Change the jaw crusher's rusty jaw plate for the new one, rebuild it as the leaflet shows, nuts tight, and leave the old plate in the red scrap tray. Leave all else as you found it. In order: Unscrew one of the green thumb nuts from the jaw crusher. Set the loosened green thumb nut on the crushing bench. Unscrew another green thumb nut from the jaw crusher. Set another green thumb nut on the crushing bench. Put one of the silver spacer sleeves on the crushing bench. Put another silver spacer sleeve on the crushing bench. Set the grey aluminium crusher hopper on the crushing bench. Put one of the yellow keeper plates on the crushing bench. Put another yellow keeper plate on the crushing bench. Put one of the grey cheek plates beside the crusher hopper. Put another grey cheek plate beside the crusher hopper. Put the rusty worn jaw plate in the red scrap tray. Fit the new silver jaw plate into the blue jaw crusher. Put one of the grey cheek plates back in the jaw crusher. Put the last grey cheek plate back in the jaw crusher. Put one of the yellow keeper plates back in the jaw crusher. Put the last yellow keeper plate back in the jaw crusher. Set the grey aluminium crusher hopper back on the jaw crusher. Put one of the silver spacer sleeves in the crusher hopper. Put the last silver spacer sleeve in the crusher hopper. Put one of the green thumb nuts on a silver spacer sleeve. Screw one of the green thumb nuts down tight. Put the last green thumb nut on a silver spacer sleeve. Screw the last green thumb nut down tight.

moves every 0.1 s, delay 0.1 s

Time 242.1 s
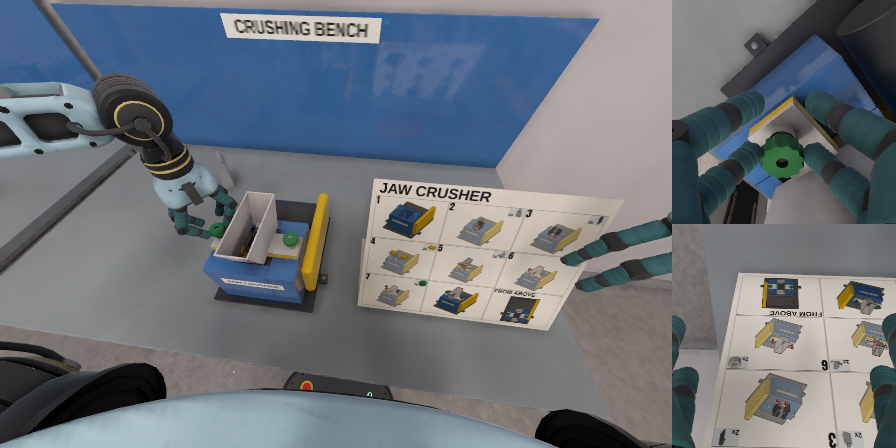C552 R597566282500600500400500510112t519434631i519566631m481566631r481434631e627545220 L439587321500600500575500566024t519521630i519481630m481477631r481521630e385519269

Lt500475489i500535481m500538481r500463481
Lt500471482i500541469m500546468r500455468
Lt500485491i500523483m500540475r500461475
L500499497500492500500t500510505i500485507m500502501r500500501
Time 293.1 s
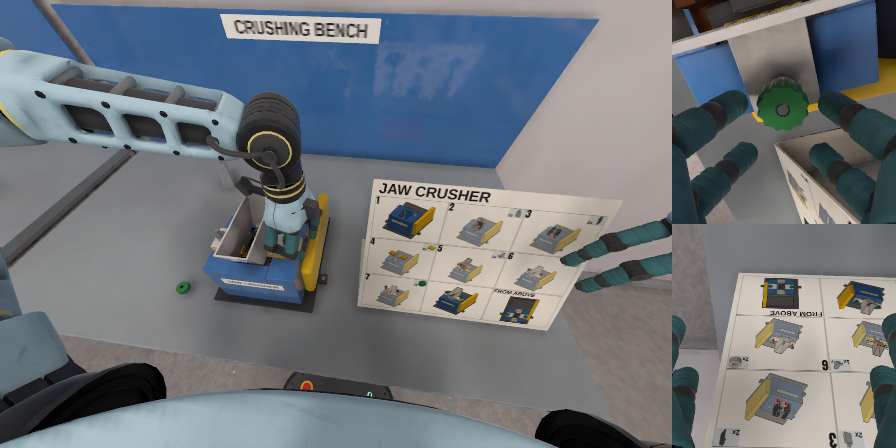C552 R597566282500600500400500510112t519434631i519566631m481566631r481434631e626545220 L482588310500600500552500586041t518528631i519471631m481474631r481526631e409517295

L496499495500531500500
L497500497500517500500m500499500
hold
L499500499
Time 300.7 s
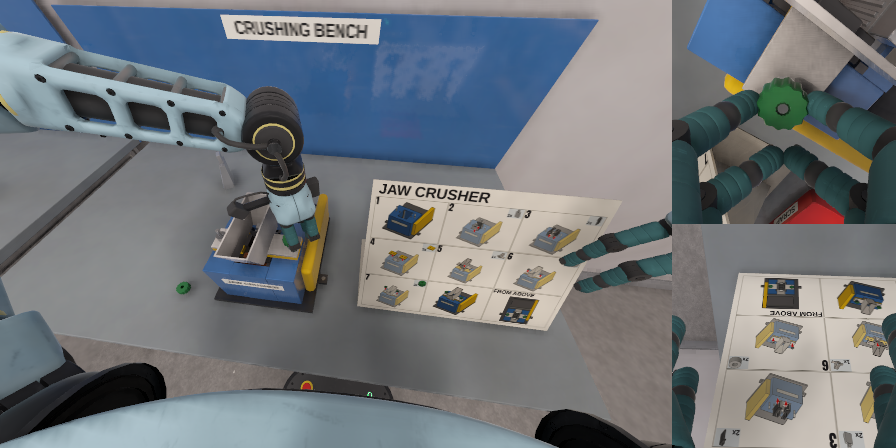C552 R597566282500600500400500510112t519434631i519566631m481566631r481434631e626545220 L482588314500600501467499594026t519520631i519478631m481492627r481508627e411513294

L500500492500546500500t500510500i500491500m500485503r500515503
L499500492500547500500t500506500i500494500m500484504r500516503e495510503
L498500492500547500500i500497500m500486503r500514503
L497500493500547500500m500491502
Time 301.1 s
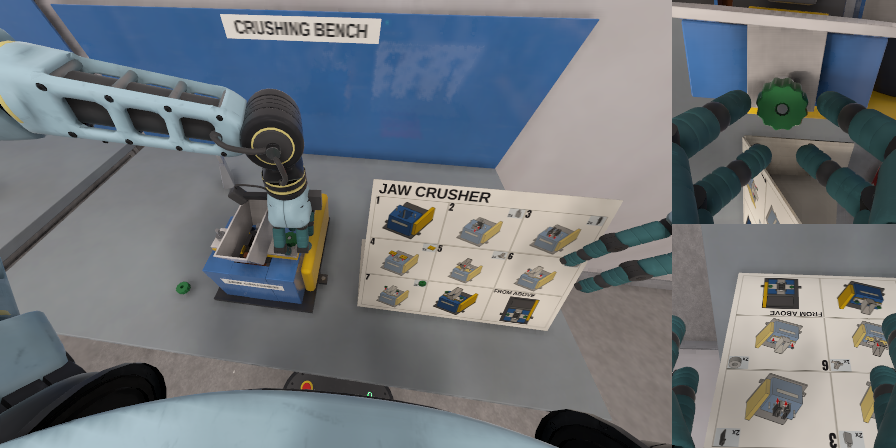C552 R597566282500600500400500510112t519434631i519566631m481566631r481434631e626545220 L483588311500600500520500598041t519528631i519471631m481479630r481521630e410516295

L496500493500547500500r500505501e493510502
L495500493500544500500
L496500495500532499500
Lm500499500
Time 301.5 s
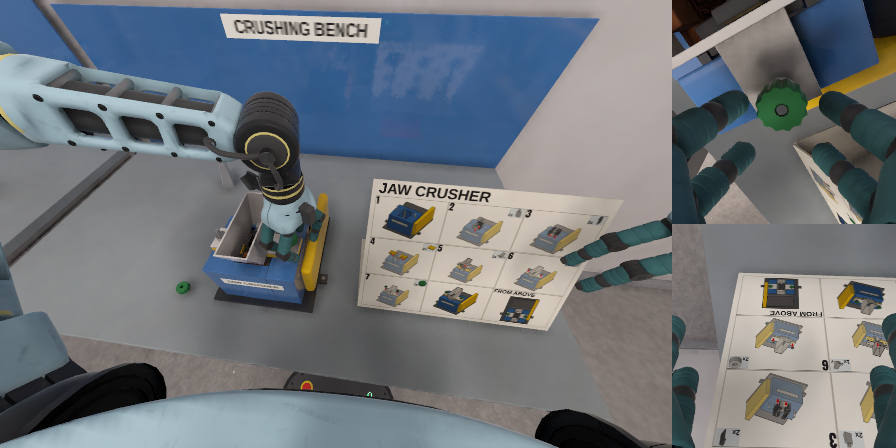C552 R597566282500600500400500510112t519434631i519566631m481566631r481434631e626545220 L482588309500600500567500575041t519528631i519472631m481473631r481527631e407519295

hold
hold
hold
hold
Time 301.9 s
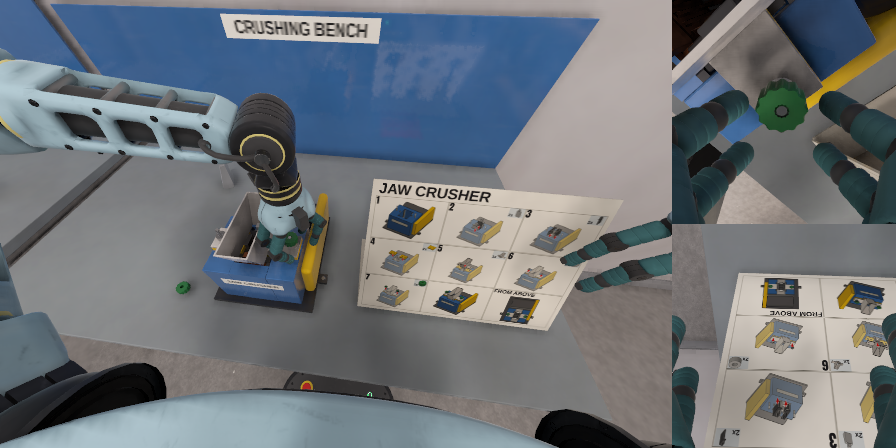C552 R597566282500600500400500510112t519434631i519566631m481566631r481434631e626545220 L481588309501600500573499568041t519528631i519472631m481472631r481527631e407519295

Lt500490500i500511500m500510500r500490500
Lt500492498i500513497m500513497r500488497
Lt500497500i500504500m500504500r500497500
Lt500496500i500499500m500504500r500496500
Lt500487496i500520493m500517494r500483494
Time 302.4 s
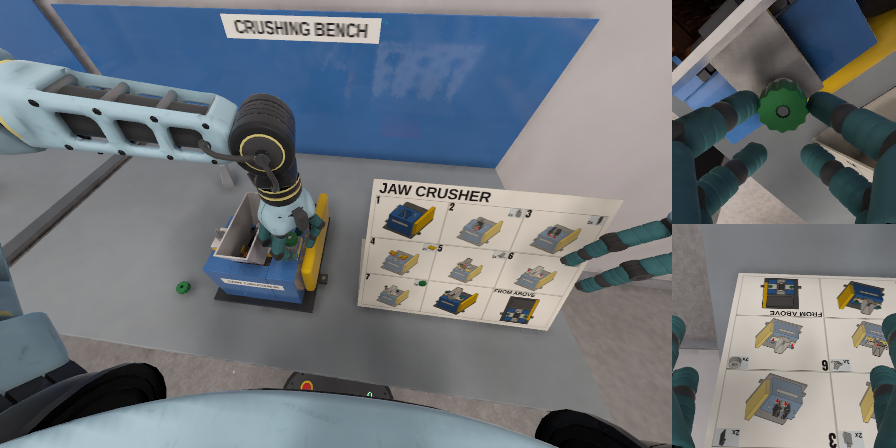C552 R597566282500600500400500510112t519434631i519566631m481566631r481434631e626545220 L481588309501600500573499568029t519522631i519477631m481480630r481520630e407519295

Lt500475489i500538480m500535481r500464481
Lt500469482i500548467m500541469r500459469
Lt500473486i500544472m500526481r500474481
L501499499500492500500t500474487i500541475m500524484r500476484
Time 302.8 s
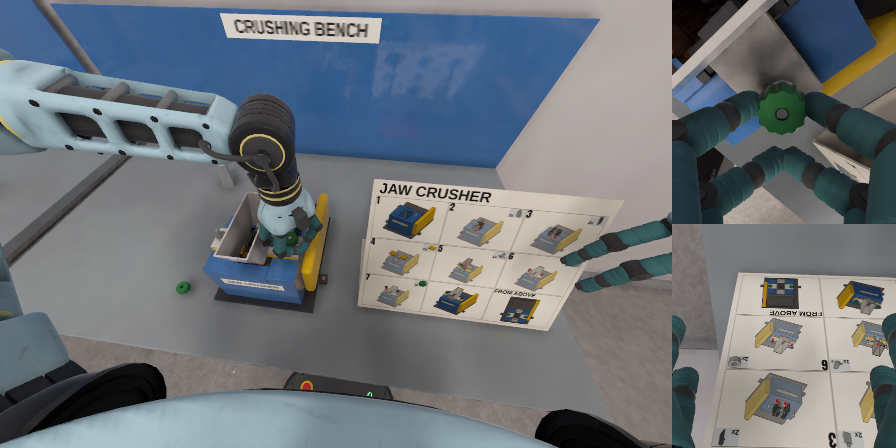C552 R597566281500600500400500510112t519434631i519566631m481566631r481434631e627545220 L481588309501600500573499568022t519517629i519480630m481495625r481505625e407519295

L503499500500477500500t500476489i500538478m500521487r500479487
L504499502500464500500t500478490i500536480m500519488r500481488e507494501
L504499503500457500500t500479492i500535482m500518490r500482490
L504499505500454500500t500480492i500534483m500517490r500483490
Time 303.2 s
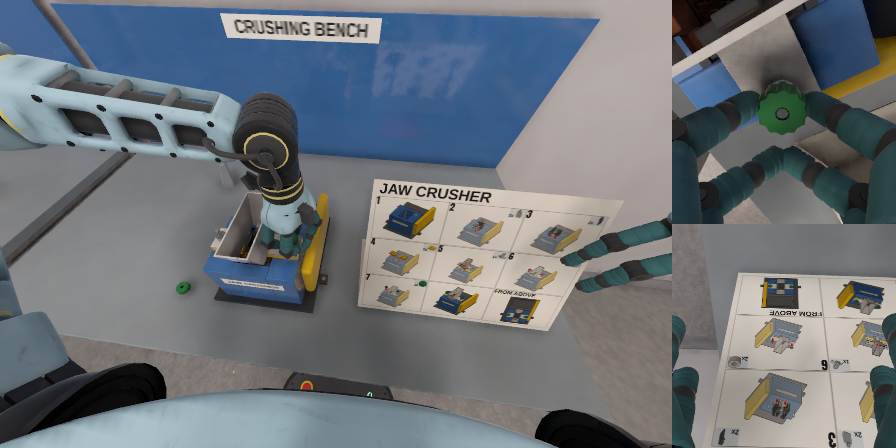C552 R597566281500600500400500510112t519434631i519566631m481566631r481434631e627545220 L482588310500600500548500588022t519518630i519480630m481495626r481505626e409518295

L503499505500453500500i500533484m500516491r500484491e507492500
L503500506501452500500t499482492i500531485m500514492r500486492
L502499506501452500500t499483493i500529487m500513493r500488493
L501499506501452500500t499484494i500528488m500511494r500489494e505493498
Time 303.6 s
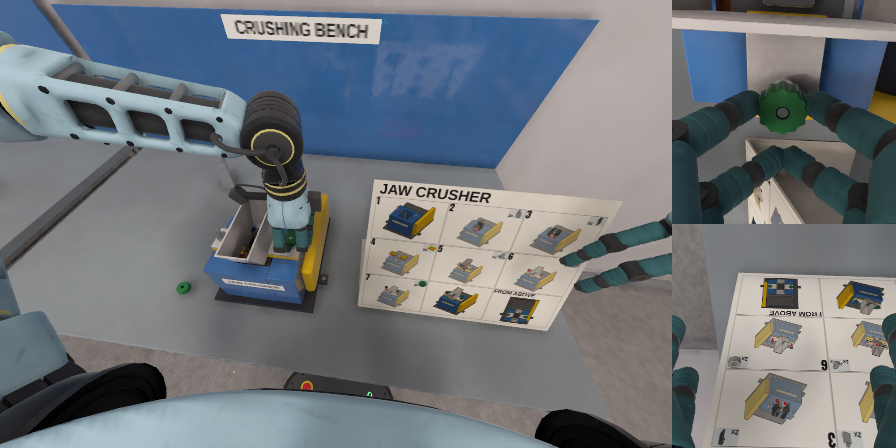C552 R597566282500600500400500510112t519434631i519566631m481566631r481434631e627545220 L483589312500600501495499600023t519518630i519480631m481495626r481505626e411515294

L500499507500452500500i500527489m500511495r500490495
L500499506500461500500t500485495i500526489m500510495
L501499504500475499500r500491495
Lt500486495i500525490m500509496r500491496
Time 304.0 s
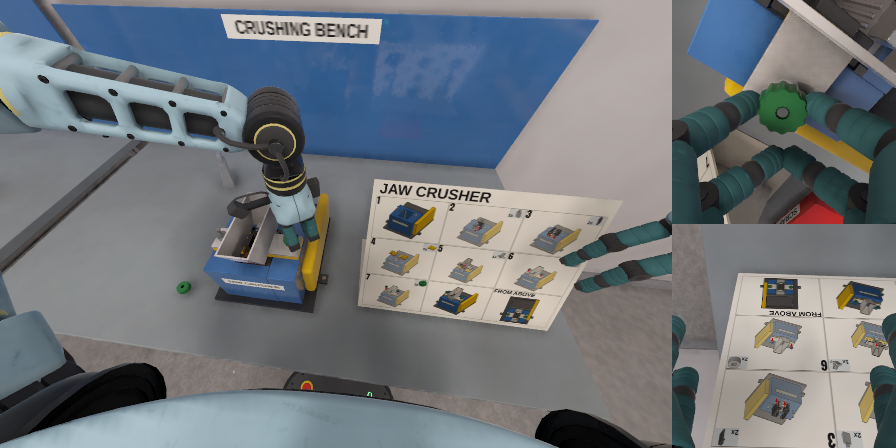C552 R597566282500600500400500510112t519434631i519566631m481566631r481434631e627545220 L482588315499600500452500588023t519519630i519480631m481494626r481506626e412513294

Li500524490m500508496r500492496
Lt500486496i500523491m500507497r500493497
Lt500487496i500522491r500494497
L502499500501502500500t500490497i500517494m500505498r500495498
L503499498501515500500t500497499i500506498m500502499r500498499
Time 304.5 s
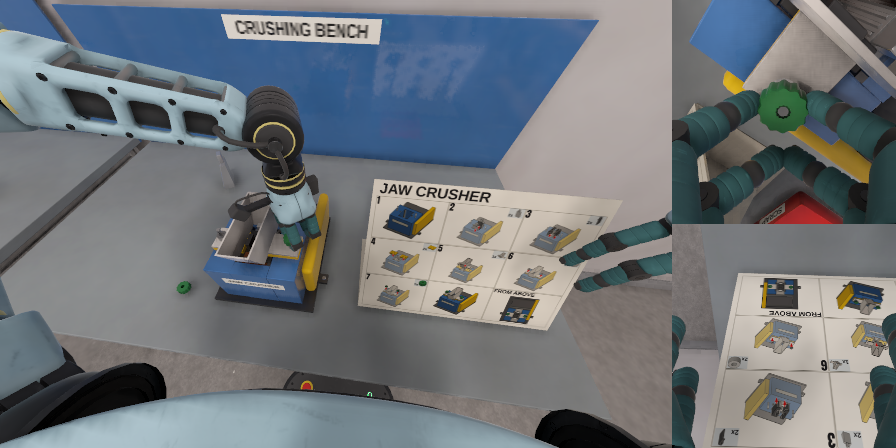C552 R597566282500600500400500510112t519434631i519566631m481566631r481434631e627545221 L482588315500600500449500586024t519519630i519480631m481494627r481506627e412512294

L503499496500529500500t500501500i500499500m500499500r500501500e499506503
L504499494500540500500t499503500i500497500m500497500r500503500
L503499493500545500500t499505500i500495500m500495500r500505500
L501500492500547500500t499509500i500492500m500485503r500515503e495510504
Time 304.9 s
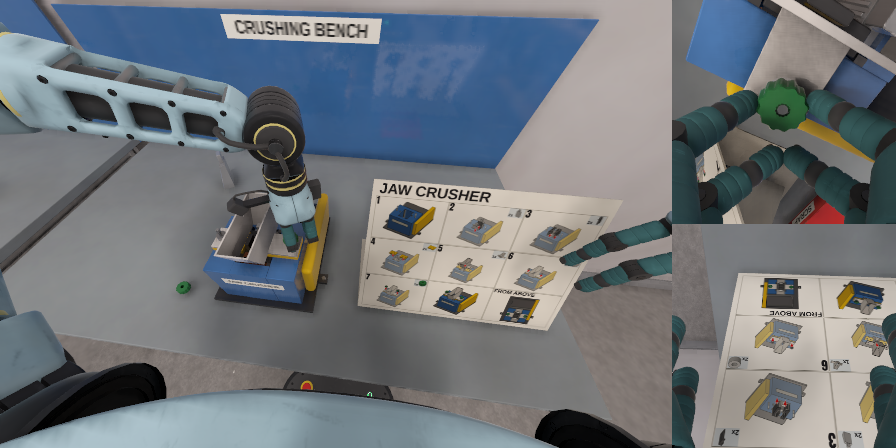C552 R597566282500600500400500510112t519434631i519566631m481566631r481434631e626545220 L483588313500600501479499598029t519521631i519477631m481492627r481508627e411514294

L498500491500547500500t500506500i500494500m500484503r500516503
L496500492500547499500i500498500m500485503r500515503
L496501492500547499500
L495500493500547500500m500495501r500505501e492510502
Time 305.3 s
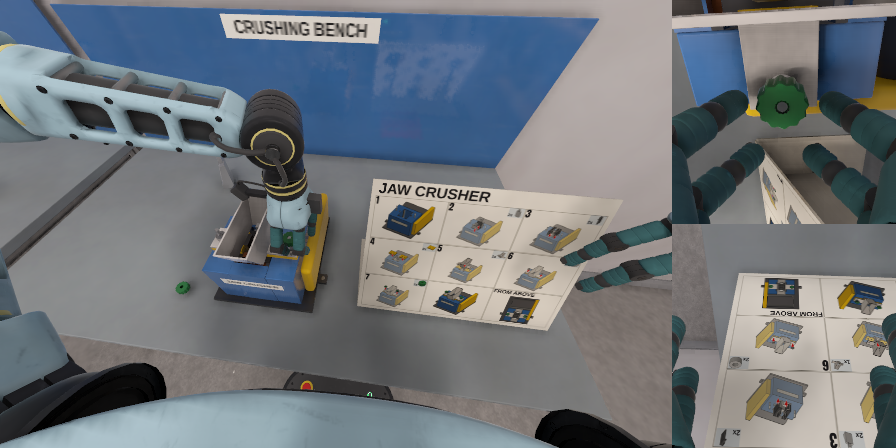C552 R597566282500600500400500510112t519434631i519566631m481566631r481434631e626545220 L483588311500600501533499594041t519528631i519471631m481476630r481524630e409517295

L495500493500544500500m500497501r500503501
L496500494500531500500e496502499
L497500497500517500500
hold
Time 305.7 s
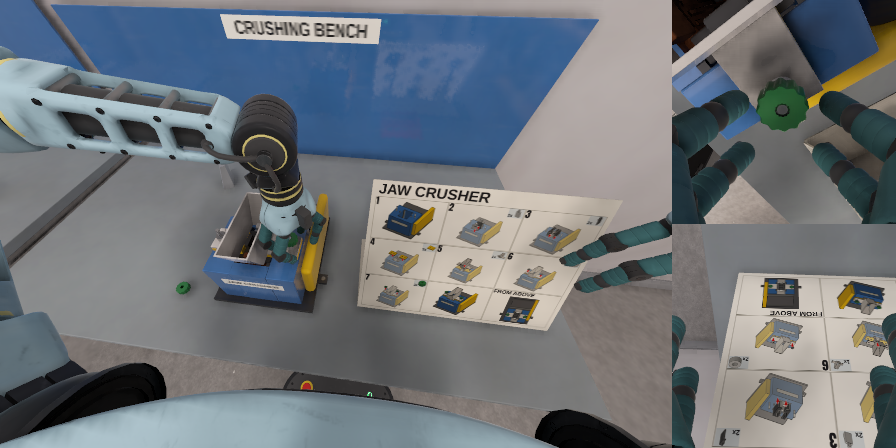C552 R597566282500600500400500510112t519434631i519566631m481566631r481434631e626545220 L481588309501600500571499570041t519528631i519472631m481473631r481527631e407518295

hold
hold
hold
Lt500489500i500511500m500505500r500495500
hold
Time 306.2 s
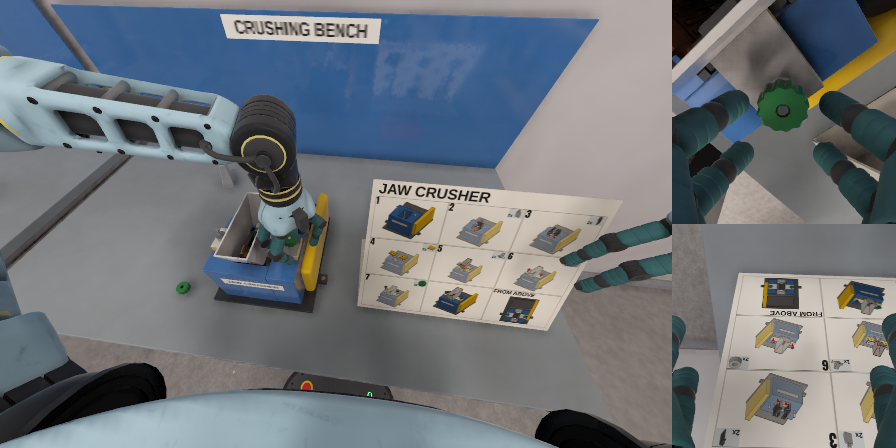C552 R597566282500600500400500510112t519434631i519566631m481566631r481434631e626545220 L481588309500600500573500568040t519528631i519472631m481472631r481528631e407518295

Lt500496500i500505500m500505500r500495500
Lt500499500m500505500r500495500
Lt500501500m500505500r500495500
Lt500499500i500503499m500502500r500499500
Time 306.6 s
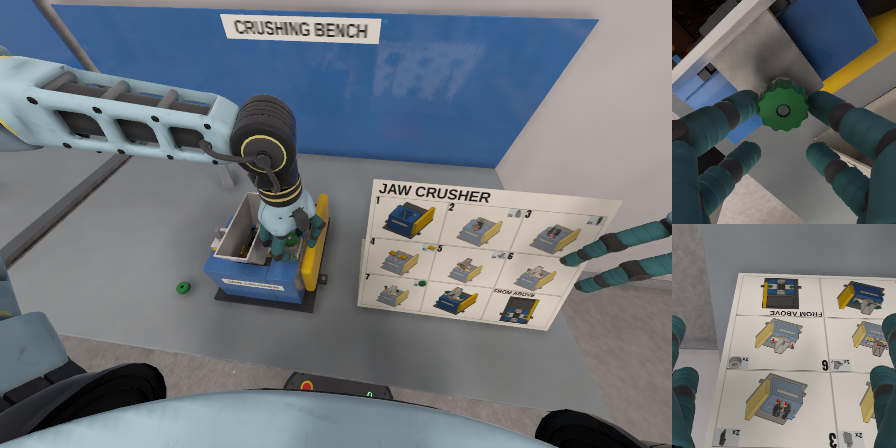C552 R597566282500600500400500510112t519434631i519566631m481566631r481434631e626545220 L481588309500600500573500568027t519521631i519478631m481478631r481521631e408518295

Lt500487495i500522491m500519492r500481492
Lt500475488i500538479m500535480r500465480
L501499500500492500500t500471484i500544471m500539473r500461473
L502499502500478500500t500474487i500540475m500523485r500477485
